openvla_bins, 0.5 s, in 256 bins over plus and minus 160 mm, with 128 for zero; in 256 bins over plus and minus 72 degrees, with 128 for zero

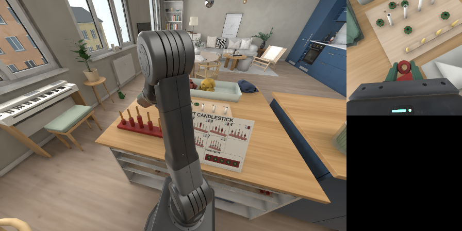R -43 -43 798, 31 40 86, 79 40 -47, 34. Base. Head 15 40. Camera 666, 0 -76 -64

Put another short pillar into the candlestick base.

93 152 89 128 116 118 60 128 128 128 128 128
